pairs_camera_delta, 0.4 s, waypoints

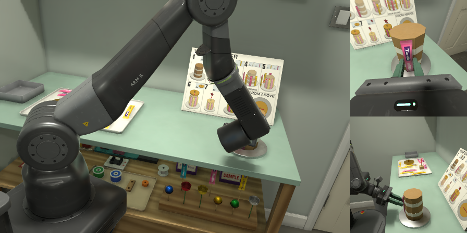R 243 59 962, 37 2 93, 89 28 -36, 23. Base. Camera 561, 9 -88 -46

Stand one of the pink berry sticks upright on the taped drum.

position x=+1 y=+2 z=+4 rotation rx=-0.6 ry=-0.1 rz=+0.2 grip=+15 | base forward=+0 left=+0 turn_left=+0.0
